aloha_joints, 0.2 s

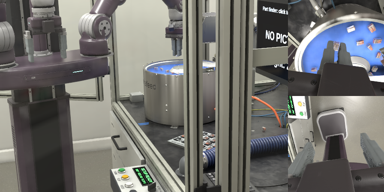R joints -19 -1 8 118 0 55 19, 335 -93 403, 0 0 -100, 0 -100 0, 94. L joints 107 39 16 73 0 52 15, -84 655 262, 0 0 -100, 85 53 0, 12. Torso joints 778. Base. Camera 1789 -535 673, -85 46 -27, 48 88 -4
[1.871, 0.688, 0.274, 1.271, 0.000, 0.904, 0.253, 0.13, -0.328, -0.023, 0.147, 2.059, 0.000, 0.958, 0.328, 1.00, 0.778, 0.000, 0.000, 0.000]

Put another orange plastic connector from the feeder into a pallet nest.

[1.806, 0.572, 0.301, 1.379, 0.000, 0.889, 0.309, 0.09, -0.328, -0.022, 0.147, 2.058, 0.001, 0.959, 0.327, 1.00, 0.778, 0.000, 0.000, 0.000]
